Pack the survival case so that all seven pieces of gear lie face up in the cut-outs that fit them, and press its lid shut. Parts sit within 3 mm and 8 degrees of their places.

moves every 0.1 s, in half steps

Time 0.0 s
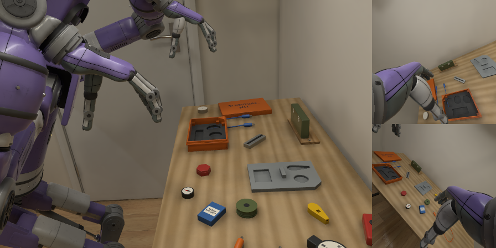C524 R462549375500600500598500519096t515488623i521606624m504606625r487607622e411563341 L496542469500600500402500480096t515512623i521394624m504394625r487393622e461526531

hold
Lm500502500
Li498500500m500519499r500511501
Li496500500m500544485r500542494
Li495500500m502556462r502564467
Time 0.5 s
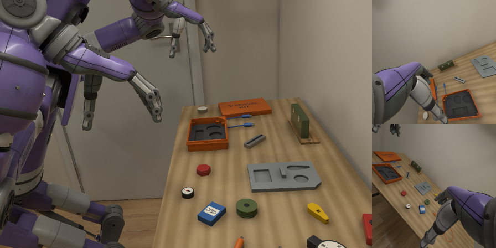C524 R462549375500600500598500519096t515488623i521606624m504606625r487607622e411563341 L496542469500600500402500480087t515512623i518395624m504426618r487420621e461526532

Li496500500m502543456r503553447
Lm502519467
Lm501505486r501503475
Lm500501493r500500492
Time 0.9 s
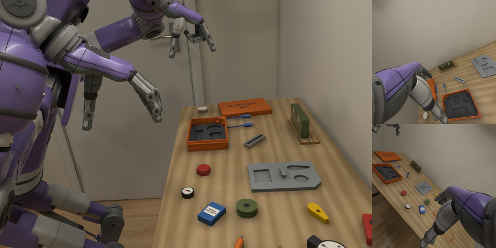C524 R462549375500600500598500519096t515488623i521606624m504606625r487607622e411563341 L496542469500600500402500480072t515512623i515395624m506456578r490460569e461526532

Li500503501m500500495r500499496
Lt500494501i500511501r500500498
L501502502500502500500t500489501i500516501m500500499e496492508
L500506506500506500500t500488501i500514500
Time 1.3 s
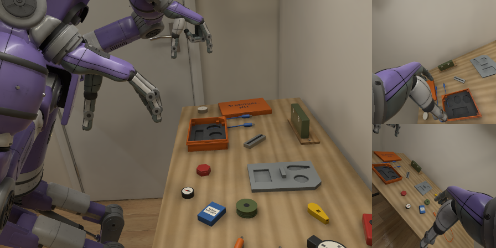C524 R462549375500600500598500519096t515488623i521606624m504606625r487607622e411563341 L496543469500600500402500481061t515507624i515405625m506456574r490460566e460526532

L500508515500510500500t500487500i500512500e490496528
L503516522500516500500t500487500i500507500e484498543
L501520531500524500500t500495500i500506500e478502557
L501526537500530500500t501481499i501520498m500500497r500500498
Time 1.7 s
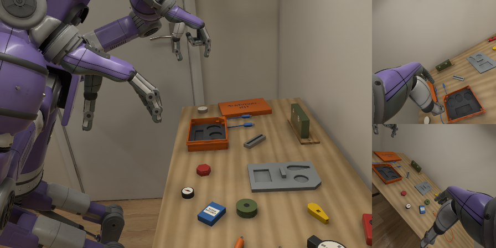C524 R462549375500600500598500519096t515488623i521606624m504606625r487607622e411563341 L497546475500600500400500496040t515492624i516418625m506456575r490460566e457525541

L502530539500532500500t500496500i500501500m500500499r500500499e475526562
L506532538498532501500t500486499i500510499m500500499r500500499
L505530536498532501500t499505500i499490501m500500502r500500501
L503530537500532500500m500500501
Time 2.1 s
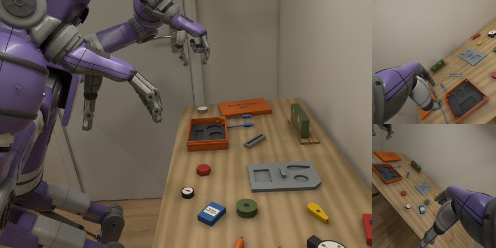C524 R462549375500600500598500519096t515488623i521606624m504606625r487607622e412563341 L498553483500600500402500520028t515483624i515423625m506457574r490460565e452533553

L502530539500532500500
L502530539500534500500e473550542
L502532539500532500500
L501532537500532500500
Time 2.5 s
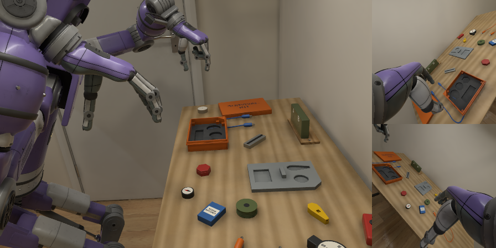C524 R462549375500600500598500519096t515488623i521606624m504606625r487607622e412563341 L498559490500600500409500541036t515488624i515418625m506456574r490460566e446542563

L503528537500532500500
L502530539500532500500
L502532541501532502500
L502530541501534502500
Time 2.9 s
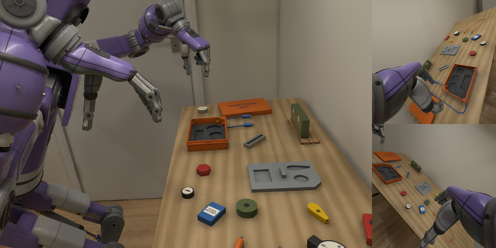C524 R462549375500600500598500519096t515488623i521606624m504606625r487607622e412563341 L498566499500600500422500562036t515488624i515418625m506456574r490460566e440549569

L502530539500534500500
L502530539500532500500
L502528539500532500500
L502530539500532500500
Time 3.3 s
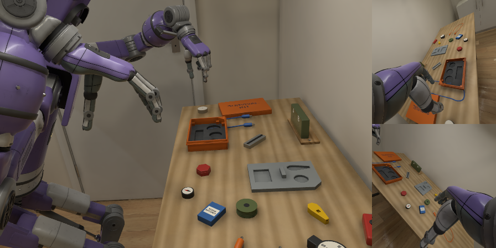C524 R462549375500600500598500519096t515488623i521606624m504606625r487607622e412563341 L499573508500600500442500581036t515488624i515418625m506456574r490460566e435554572

L504532541500534500500
L505532542500534500500
L504532541500532500500e494508502
L502532539500532500500
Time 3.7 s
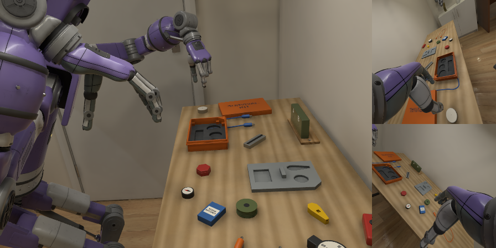C524 R462549375500600500598500519096t515488623i521606624m504606625r487607622e412563341 L500580517500600499464501593036t515488624i515418625m506456574r490460566e433557573

L504532539500534500500
L504534534502534499500
L503536529503532501500
L502538518501526502500
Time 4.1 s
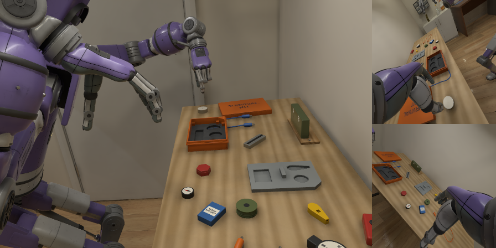C524 R462549375500600500598500519096t515488623i521606624m504606625r487607622e411563341 L500587524500600500488500599036t515488624i515418625m506456574r490460566e434559572

L502540512500520500500
L500536506502512499500
L499528503502508499500
L500518500500506500500
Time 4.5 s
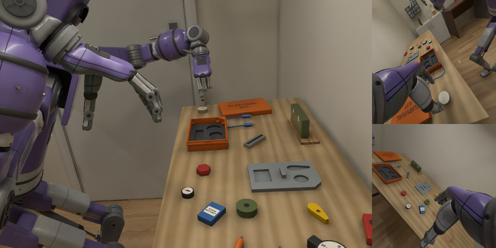C524 R462549375500600500598500519096t515488623i521606624m504606625r487607622e411563341 L500594525500600500497500600036t515488624i515418625m506456574r490460566e435562570

L500508500
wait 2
L500500500
L500502500
L500504500
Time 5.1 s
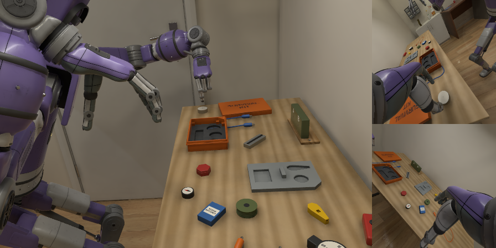C524 R462549375500600500598500519096t515488623i521606624m504606625r487607622e411563341 L500595525500600500497500600036t515488624i515418625m506456574r490460566e435563570

L500510500
L498516501
L499524498
L499530498
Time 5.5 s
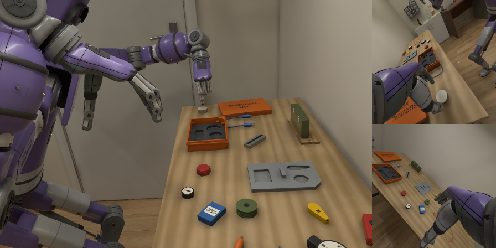C524 R462549375500600500598500519096t515488623i521606624m504606625r487607622e411563341 L500598525500600500497500600036t515488624i515418625m506456574r490460566e435564570

L499536498
L500534500e496506501
L500528500
L501518502
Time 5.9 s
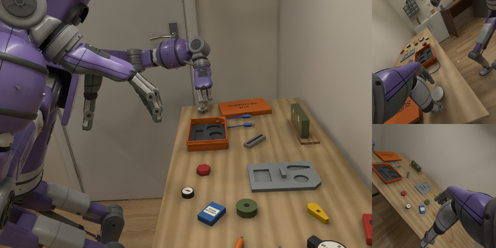C524 R462549375500600500598500519096t515488623i521606624m504606625r487607622e411563341 L500605525500600500497500600036t515488624i515418625m506456574r490460566e434566570

L500512500
L500506500
hold
hold
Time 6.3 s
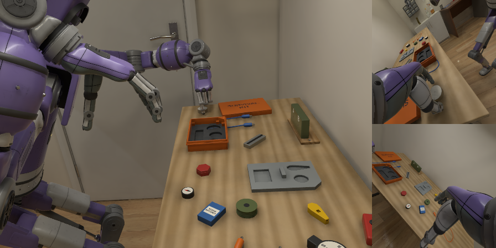C524 R462549375500600500598500519096t515488623i521606624m504606625r487607622e411563341 L500607525500600500497500600036t515488624i515418625m506456574r490460566e434567570

hold
Lt500494500i500505500
hold
Lt500494500i500505500
Lt500496500i500505500
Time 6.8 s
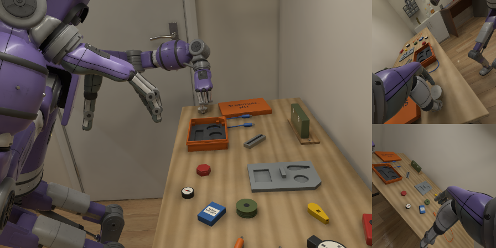C524 R462549375500600500598500519096t515488623i521606624m504606625r487607622e411563341 L500607525500600500497500600028t515483624i515423625m506456574r490460566e434567570

Lt500497500i500505500
Lt500497500i500505500
Lt500496500i500505500
Li500505500
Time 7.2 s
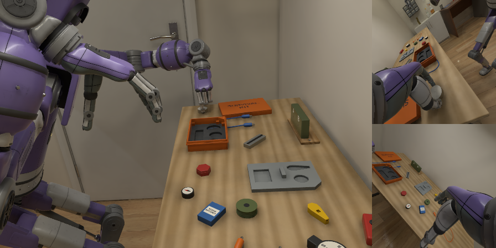C524 R462549375500600500598500519096t515488623i521606624m504606625r487607622e411563341 L500607525500600500497500600022t515479624i515429626m506457574r490460566e434567570

Lt500496500i500506500
Lt500499500i500503499
Lt501494499i501507498m500500499r500500499
Lt501489498i501510497m500500497r500500497
Lt501488498i501510498
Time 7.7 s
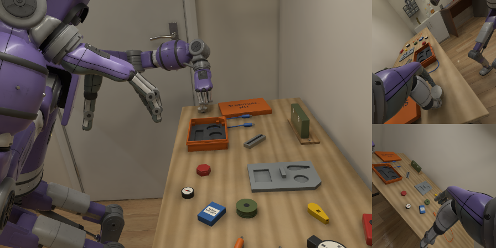C524 R462549375500600500598500519096t515488623i521606624m504606625r487607622e411563341 L500607525500600500497500600020t515479624i515431625m506456573r490460565e434567570

Lt501488498i501511498m500500497r500500497
Lm500500497r500500497
Lm500500497
Lm500500497r500500497
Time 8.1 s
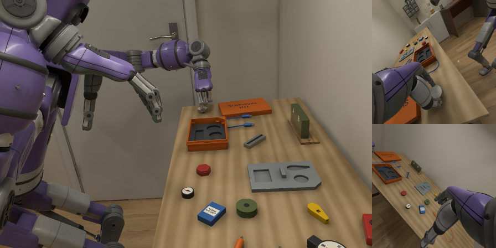C524 R462549375500600500598500519096t515488623i521606624m504606625r487607622e411563341 L500607525500600500497500600020t515478624i515431625m506456569r490460561e434567570

hold
L500498500m500500497r500499497
L500494500
L500490500
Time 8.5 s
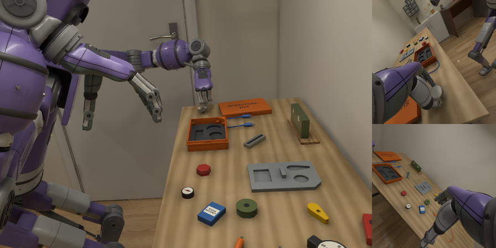C524 R462549375500600500598500519096t515488623i521606624m504606625r487607622e411563341 L500606525500600500497500600020t515478624i515431625m506456565r490459558e434567570

L498484501m500499497r500499498
L499476503
L500472500
L499470498
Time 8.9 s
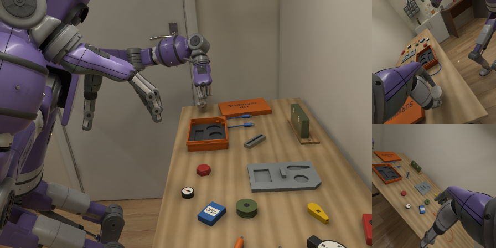C524 R462549375500600500598500519096t515488623i521606624m504606625r487607622e411563341 L500601525500600500497500600020t515478624i515431625m506455563r490458556e434565570

L499474498
L500480500
L500488500
L500494500
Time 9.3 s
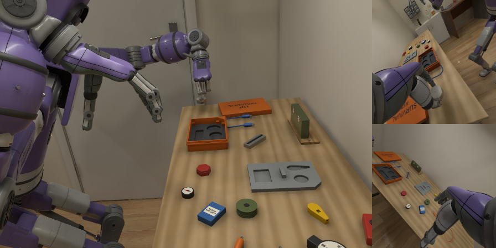C524 R462549375500600500598500519096t515488623i521606624m504606625r487607622e411563341 L500597525500600500497500600020t515478624i515431625m506455563r490458556e435564570

hold
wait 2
L501498497
L502496493
L504492480
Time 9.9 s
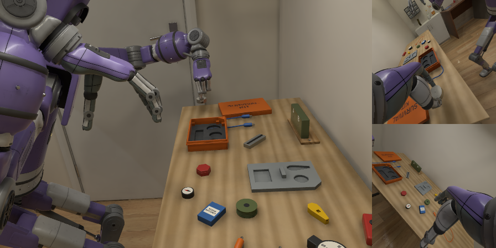C524 R462549375500600500598500519096t515488623i521606624m504606625r487607622e411563341 L500597524500600500497500600020t515478624i515431625m506455563r490458556e435563570

L505488463
L507486443t500488498r500499500
L508488426
L509492415e534496468
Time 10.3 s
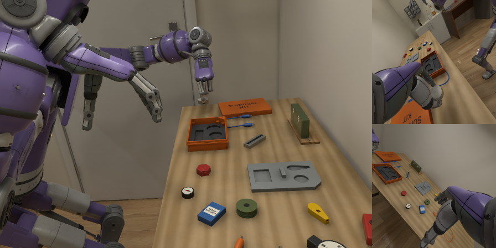C524 R462549375500600500598500519096t515488623i521606624m504606625r487607622e411563341 L501594513500600500497500600020t515478624i515431625m506455563r490457556e440564566

L511496408
L514498405
L514500405
L514500405
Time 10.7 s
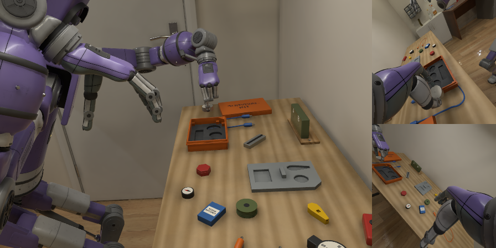C524 R462549375500600500598500519096t515488623i521606624m504606625r487607622e411563341 L504594493499600500497500600020t515478624i515430625m506455563r490457556e448564556

L514502405
L512504412e534496447
L508508424
L506516446
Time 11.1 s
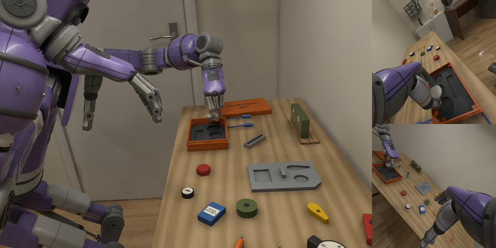C524 R462549375500600500598500519096t515488623i521606624m504606625r487607622e411563341 L507595474499600500497500600020t515478624i515430625m506455563r490457556e456563544

L504522467
L503526482
L500524494
L499518498
